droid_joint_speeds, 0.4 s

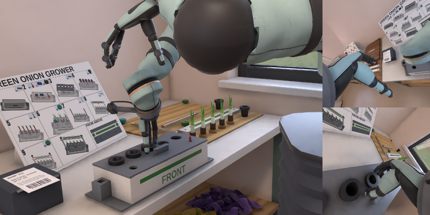R joints 91 17 -108 69 -128 112 -57, 485 -99 87, 0 0 -100, -1 -100 0, 55, tips 13 6 105, 20 73 105, 5 74 105. L joints 72 48 -43 119 104 -131 119, 457 116 334, 0 0 -100, -100 0 0, 81, tips 13 10 103, 18 -89 104, 3 -90 105. Torso joints 357. Base. Camera 294 807 421, 16 -96 -25, -99 -16 -5

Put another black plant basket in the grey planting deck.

[0.22, 0.30, 0.03, 0.39, 0.12, 0.17, 0.10, 0.37, 0.000, 0.003, 0.000, 0.000, -0.005, 0.001, 0.001, -0.008, 0.000, 0.00, 0.00, 0.00, 0.00, 0.00, 0.00, 0.01, 0.00, 0.000, 0.000, 0.000, 0.000, 0.000, 0.000, 0.000, 0.000, 0.000, 0.000, 0.000, 0.000, 0.000]
